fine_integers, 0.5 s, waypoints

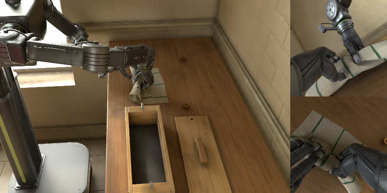R 536 -39 35, -59 16 -79, 81 3 -59, 16, tips 15 13 104, 21 45 106, 5 39 106, -10 38 101, -23 40 92. L 526 14 55, 73 -16 -66, -67 -2 -74, 31, tips 13 -13 104, 18 -56 106, 3 -56 106, -11 -54 103, -23 -53 93. Base. Camera 474 -1210 893, 6 78 -62, 100 -8 0
53592,-3942,3463,-18173,-17749,4322,1632,1451,1308,10447,2053,4507,10638,497,3892,10568,-1026,3767,10097,-2291,4016,9206,52558,1421,5544,-17323,18181,-9394,3053,1321,-1318,10430,1795,-5632,10558,348,-5631,10621,-1066,-5375,10315,-2339,-5318,9263,0,0,0

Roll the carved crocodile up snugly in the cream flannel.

53485,-3899,3507,-18087,-17742,4343,76,1434,3800,9943,1596,2917,9983,429,3246,10198,-1025,3809,10114,-2279,4035,9201,52660,1424,5527,-17384,18098,-9351,5902,1267,-238,10432,1797,-7421,10506,350,-7358,10495,-1067,-7363,10212,-2340,-7514,9157,15,-14,4
